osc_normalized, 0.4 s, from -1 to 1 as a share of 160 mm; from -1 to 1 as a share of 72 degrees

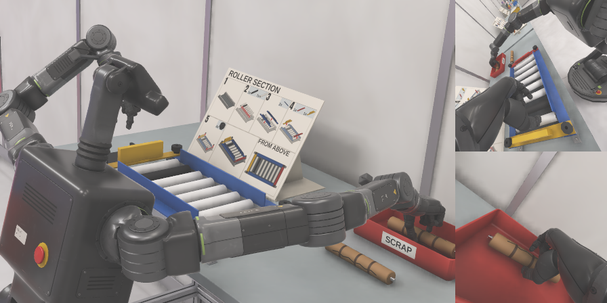R 839 -272 848, 30 0 -95, 95 0 30, 24, tips 15 19 124, 15 72 125, 6 45 63, -10 43 56, -22 42 51. L 374 369 1018, 0 0 -100, -16 99 0, 26, tips 15 -18 125, 15 -75 126, 6 -43 74, -10 -40 66, -21 -39 60. Base. Camera -552 -1223 1598, 59 73 -33, 79 -61 6

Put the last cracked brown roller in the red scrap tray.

[-0.112, 0.005, 0.340, 0.000, 0.022, 0.000, 0.46, 0.000, 0.000, 0.000, -0.001, 0.016, 0.000, 0.000, -0.007, 0.037, 0.001, -0.010, 0.040, 0.004, -0.020, 0.026, 0.001, -0.001, 0.000, 0.000, 0.000, 0.000, 0.45, 0.000, 0.000, 0.000, 0.000, 0.000, 0.000, 0.000, 0.000, 0.000, 0.000, 0.000, 0.000, 0.000, 0.000, 0.000, 0.000, 0.000, 0.000]
